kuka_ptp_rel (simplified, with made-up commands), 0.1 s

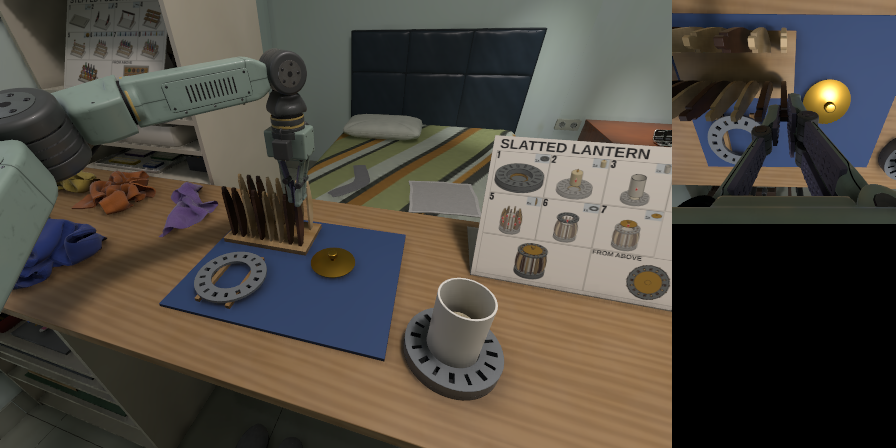R joints -29 107 89 78 73 95 -44, 799 -116 937, 0 0 -100, -11 -99 0, 7. Torso joints 618. Base. Camera 232 -313 1265, 81 16 -57, 17 -98 -2

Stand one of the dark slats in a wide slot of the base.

PTP_REL {A1 0.08, A2 0.38, A3 -0.27, A4 -0.32, A5 -0.29, A6 0.43, A7 0.12}
GRIP(0.4)
